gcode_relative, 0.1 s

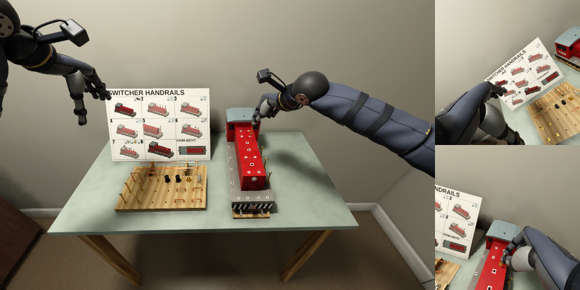R 643 -136 1037, 10 40 -91, 99 -12 6, 0, tips 15 41 125, 16 55 126, 6 43 67, -10 41 60, -22 41 54. L 539 288 1153, 0 0 -100, -100 0 0, 96, tips 15 12 123, 21 -106 124, 4 -106 125, -13 -107 122, -28 -104 102. Base. Camera 135 -2 1373, 76 -2 -65, -2 -100 0

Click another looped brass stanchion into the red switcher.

T1 G91 G1 X5.8 Y-10.1 Z-5.5
